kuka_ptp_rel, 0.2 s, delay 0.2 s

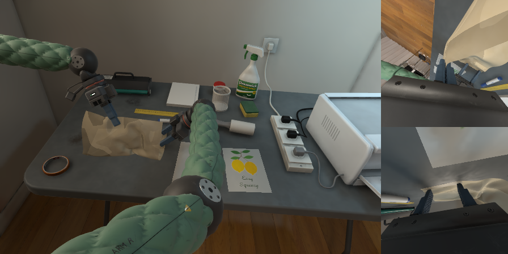R joints 60 -8 -73 38 102 -83 -99, 798 302 16, -52 50 -69, -69 -72 0, 60. L joints 41 73 -57 120 97 -56 -3, 620 317 172, 10 -59 -80, 63 66 -41, 2. Torso joints 686. Camera 348 -307 685, 55 55 -63, 74 -67 6

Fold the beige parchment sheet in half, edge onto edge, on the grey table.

R: PTP_REL {A1 -0.01, A2 0.03, A3 0.00, A4 0.07, A5 -0.01, A6 0.01, A7 0.03}
L: PTP_REL {A1 -0.39, A2 -0.75, A3 0.55, A4 -2.93, A5 4.54, A6 -1.79, A7 -2.54}
L: GRIP(0.0)
